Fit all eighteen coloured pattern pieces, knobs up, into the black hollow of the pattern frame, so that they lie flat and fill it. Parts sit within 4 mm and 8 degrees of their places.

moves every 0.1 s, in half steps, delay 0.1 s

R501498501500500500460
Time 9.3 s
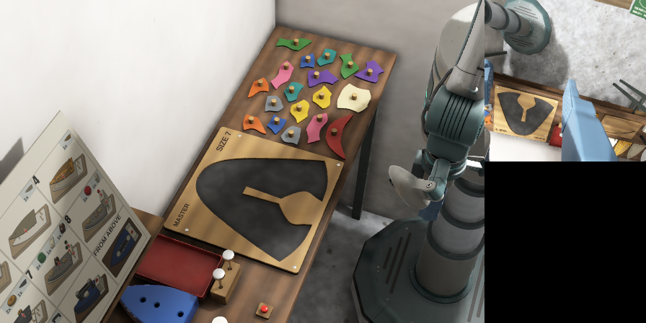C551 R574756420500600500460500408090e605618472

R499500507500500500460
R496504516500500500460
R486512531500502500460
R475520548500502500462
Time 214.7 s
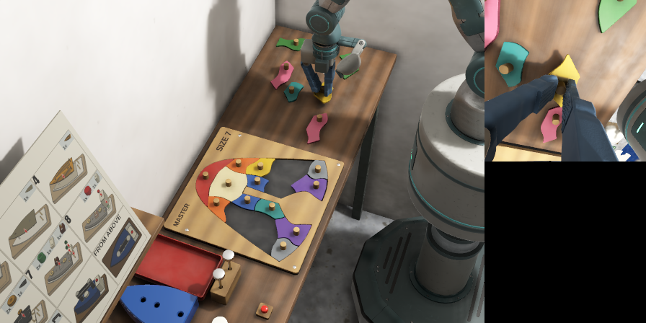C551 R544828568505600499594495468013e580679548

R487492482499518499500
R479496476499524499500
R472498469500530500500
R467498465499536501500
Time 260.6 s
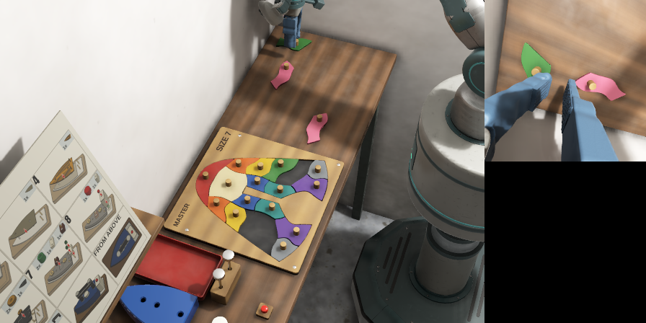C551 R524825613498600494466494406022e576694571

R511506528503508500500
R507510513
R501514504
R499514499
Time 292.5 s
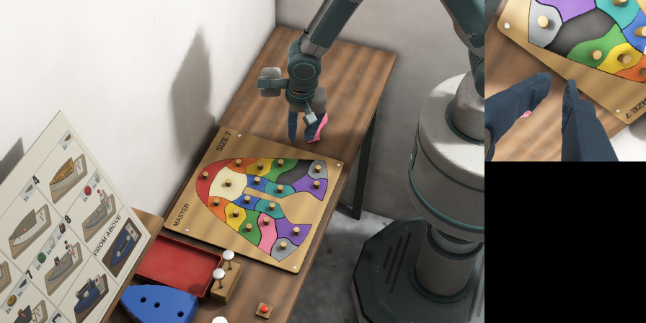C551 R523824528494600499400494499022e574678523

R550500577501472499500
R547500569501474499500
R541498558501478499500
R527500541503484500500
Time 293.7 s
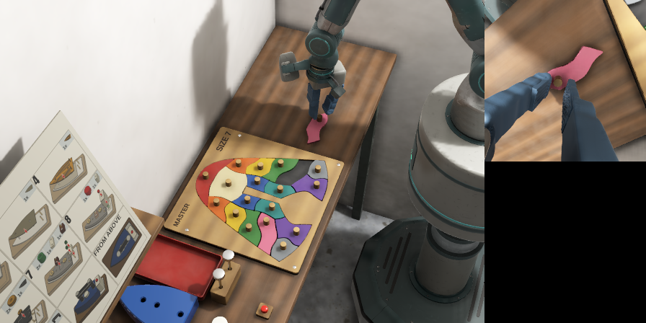C551 R536829548495600499404495472022e577678537

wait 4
R501498499
hold
R501498499
R501498499
hold
hold
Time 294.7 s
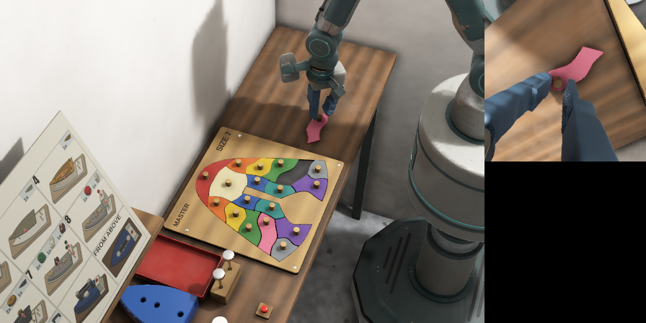C551 R536829548495600499404495472022e576678537

hold
R503502500
R504504501
R504506501
R503508500
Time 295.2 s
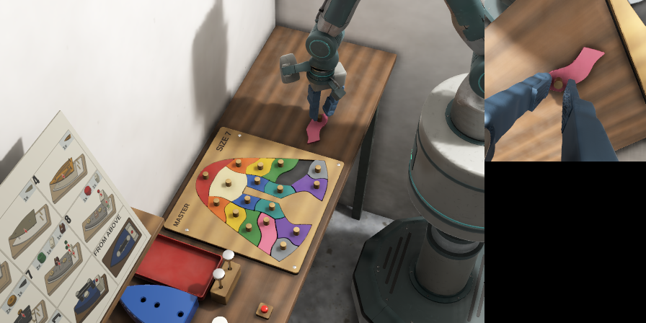C551 R536830548495600499404495472022e576678537

R503510500
R500510500
R500508500
R501508501
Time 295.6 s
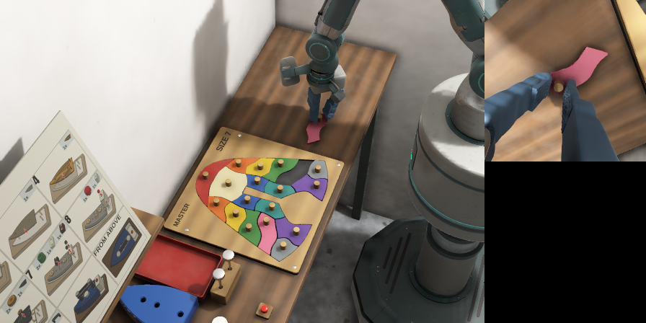C551 R536833548495600499404495472022e574680538

R503506500
R503502500
R501500499
R501500499
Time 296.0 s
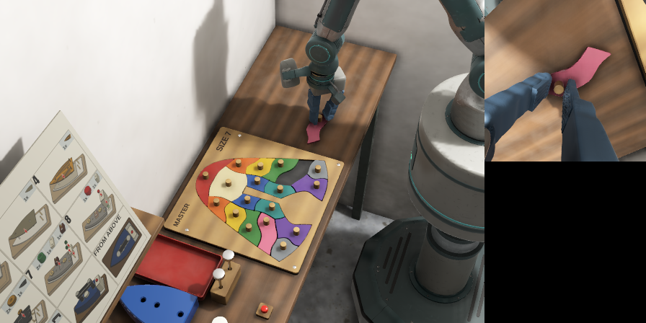C551 R536834548495600499404495472022e572681538

R501500499
hold
hold
R503498500500500500488
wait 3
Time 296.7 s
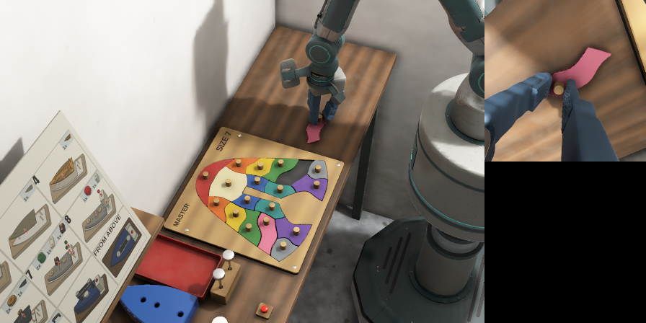C551 R536835548495600499404495472017e572681539

R501500499500500500495
hold
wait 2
R500496500
R501490501
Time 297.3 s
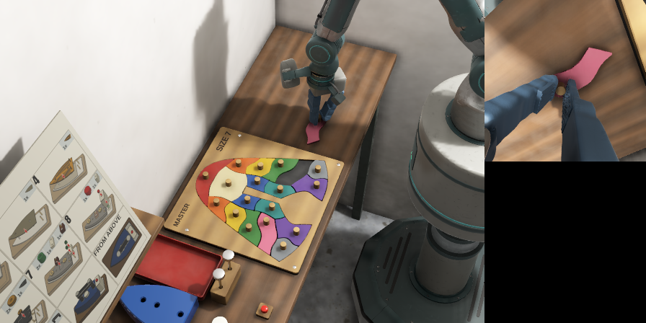C551 R537835548495600499404495472013e572681539

R501480501
R503472500
R503468500
R501466499
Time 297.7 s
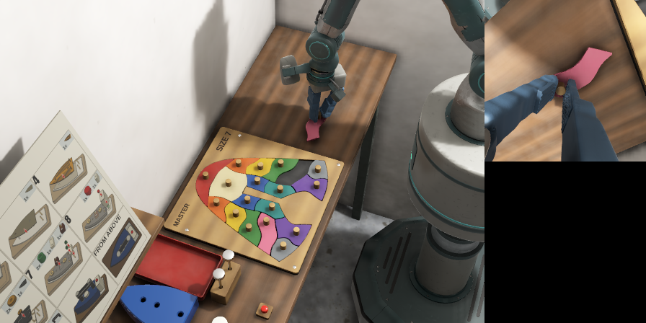C551 R536831548495600499404495472013e575679538

R501472496500496500500
R499480493500490500500
R494490489499484501500
R493496484499476501500
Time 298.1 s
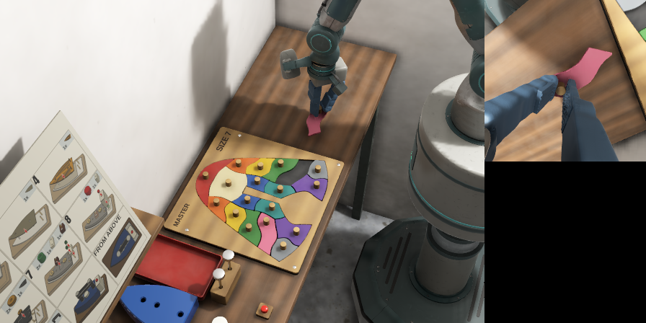C551 R536826548495600499405495469013e579676536

R493498482499470501500
R493496479499466499500
R493496479499464499500
R491500477499464501500
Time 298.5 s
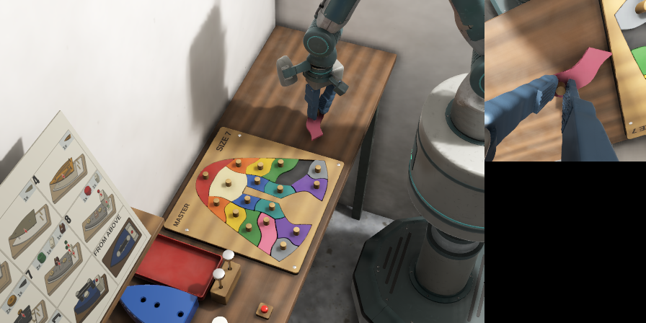C551 R534825544496600497414495449013e579676534

R491500477499464501500
R491496477497464500500
R491496477497464500500
R491496477497464500500
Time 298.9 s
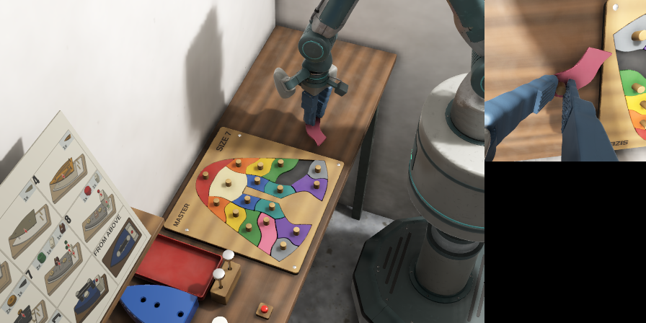C551 R532825539497600495432494427013e577676532

R490498476500464500500
R490498476500464500500
R491498477497464500500
R491498477497464500500
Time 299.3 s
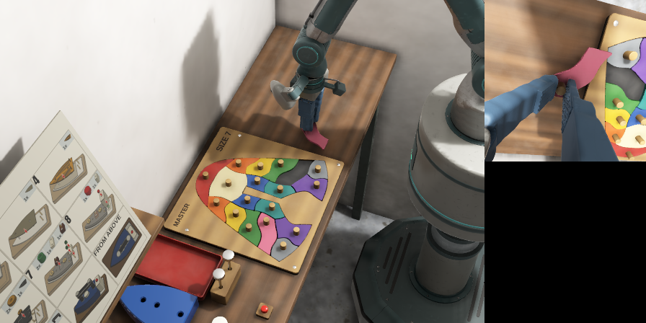C551 R530825534499600494454494411013e575677529

R493498479500464500500
R491498477500464500500
R491498477499464499500
R493498476499464499500
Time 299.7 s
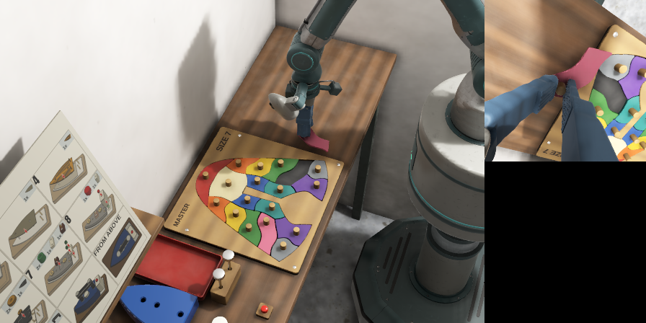C551 R527825529501600493480494402013e574678527

R494496477497464500500
R496496479499464501500
R494498477500464500500
R493498476499464499500
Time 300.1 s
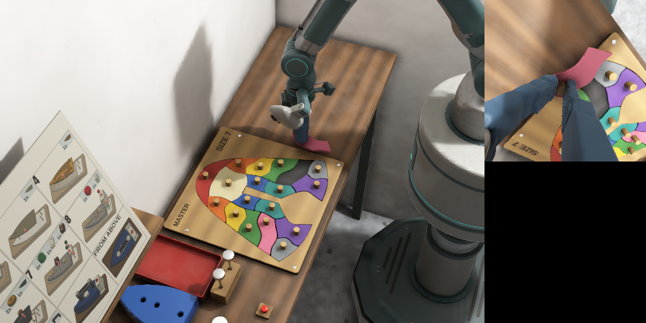C551 R525825524503600493508493401013e572679524

R493498476499464499500
R494496477500464500500
R494498480500464500500
R494498480499464499500
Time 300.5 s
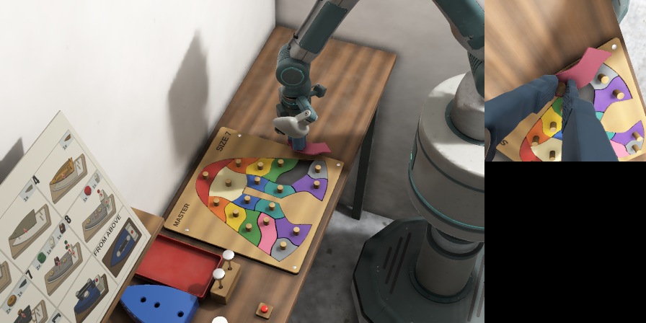C551 R523825519506600494535493407013e570680521

R493498479499464499500
R493496476500464500500
R494496477500464500500
R494496477500464500500
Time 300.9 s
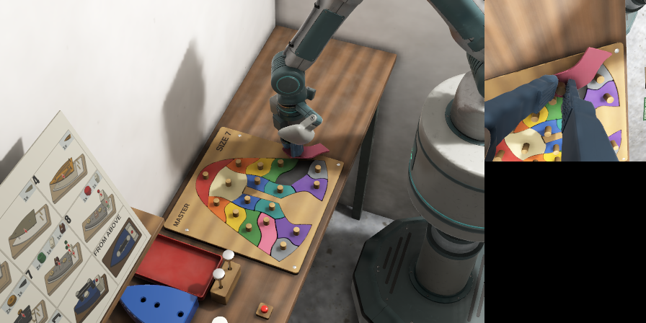C551 R522825514508600496560492420013e569681517

R494496477500464500500
R494496477500464500500
R494498477500464500500
R496498476499464499500
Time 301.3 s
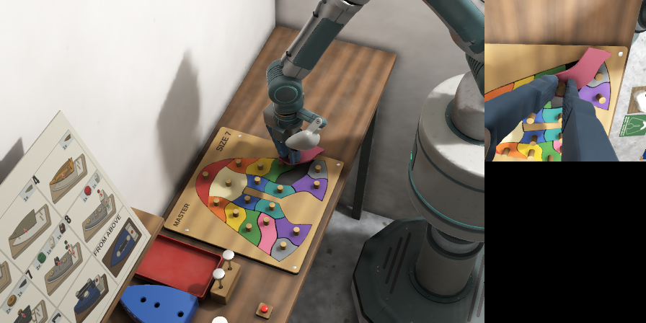C551 R520825508509600499579492440013e568682514

R496498476499464499500
R496498476500466500500
R496498479501468501500
R496496482500474500500
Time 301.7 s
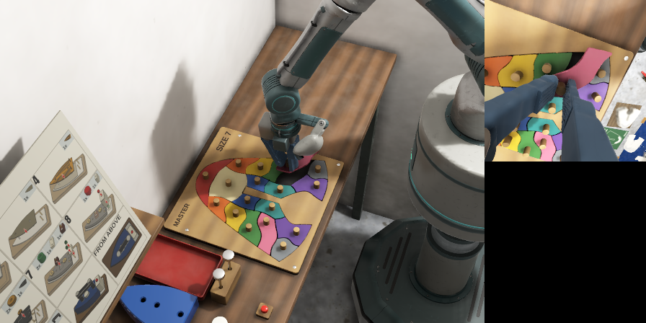C551 R518825503510600501593491464013e567683510

R499498487500480500500
R501504493501488499500
R503508497
R503512500500498500500
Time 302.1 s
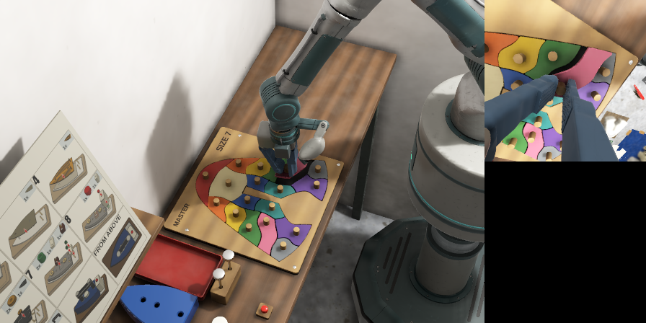C551 R517826500510599504597491479013e566684507

R501512501
R501510501
R501508501
R501504501
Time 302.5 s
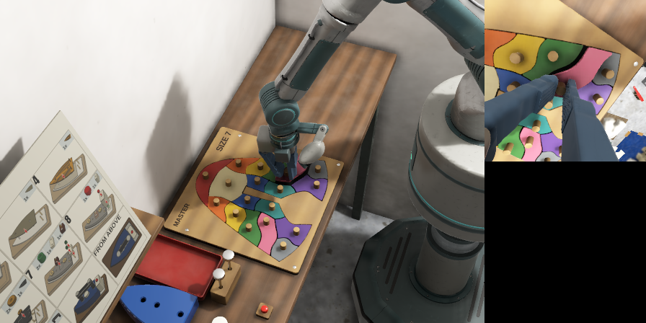C551 R517829500510599504597491479013e564686507

hold
R501498501
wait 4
R504496501
hold
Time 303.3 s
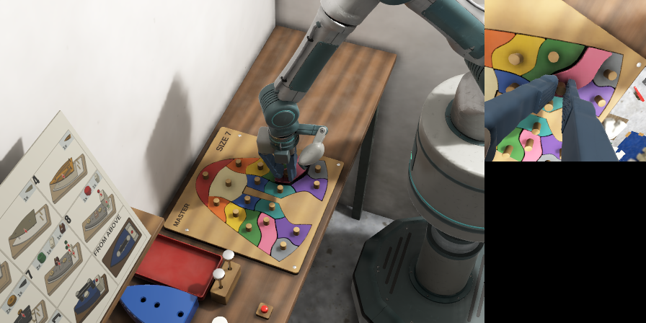C551 R517830500510599504597491479013e564687507

hold
hold
R503498503
R503500503500500503500
R504502501
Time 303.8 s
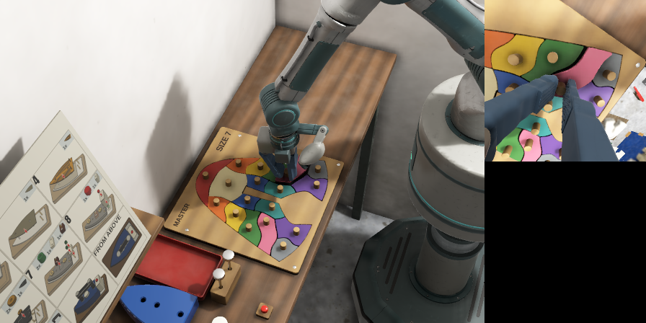C551 R517830500510599504597491479013e564686507

R504502501
R503502500
R503502500
R503502500
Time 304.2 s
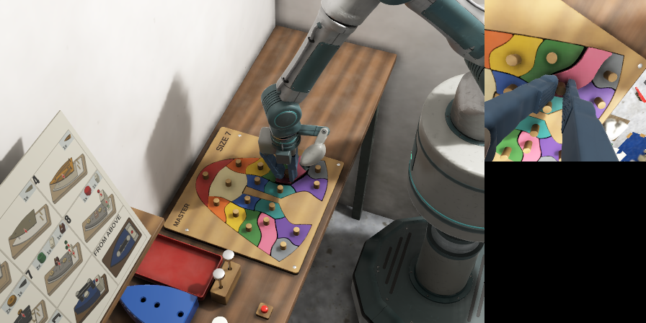C551 R518831500509600504598492479013e564687507

R503502500
R501500501
hold
hold
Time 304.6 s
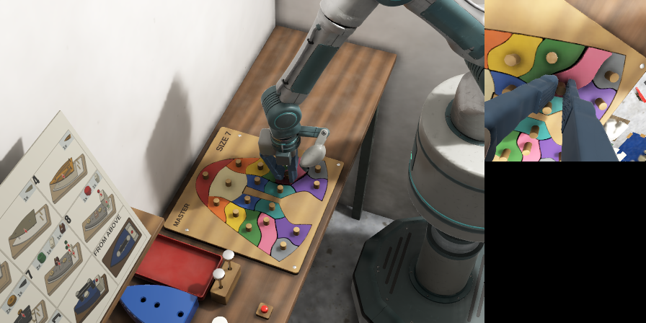C551 R518832500509600504598492479013e563687507

hold
R503498500
R504500501
R504500501
R504500501499500501500
R503500500497500503500
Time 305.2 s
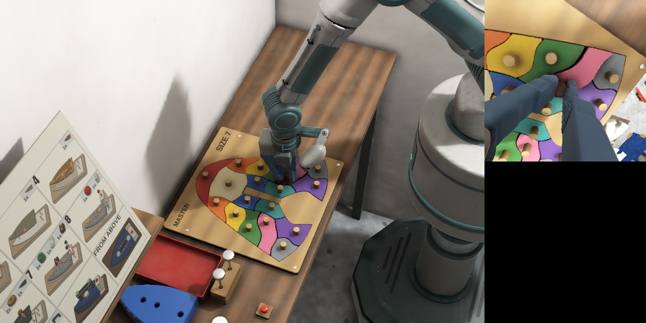C551 R518832500509600504598492479013e563687507

R501500501496500504500
hold
R501498501497500503500
R500498500497500506500
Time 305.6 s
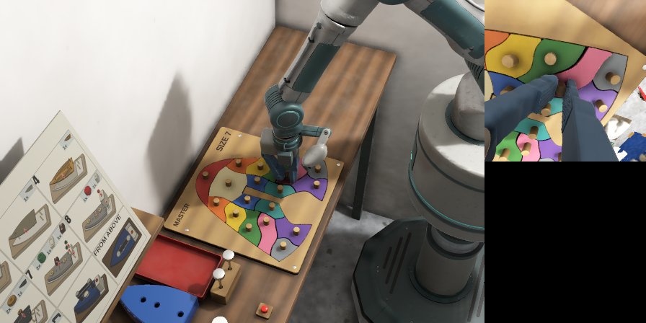C551 R518832500507600502598494480013e563687507

R503500500
R504500501499500501500
hold
hold
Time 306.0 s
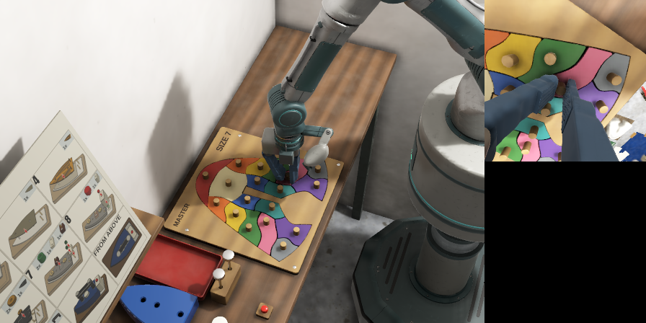C551 R518833500504600500598496480013e564687508

hold
hold
R503498500499500501514
R503498500499500501507
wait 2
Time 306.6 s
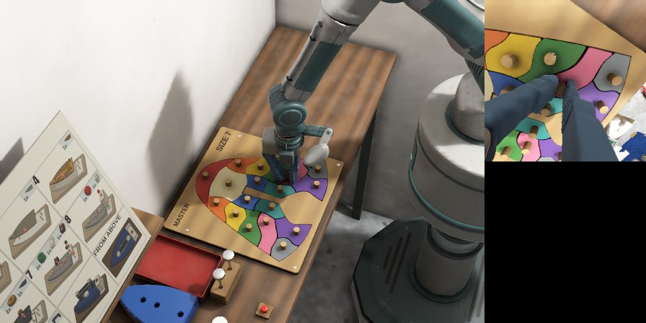C551 R518833500504600500598496480016e564687508

hold
hold
hold
R506496500
R508494500
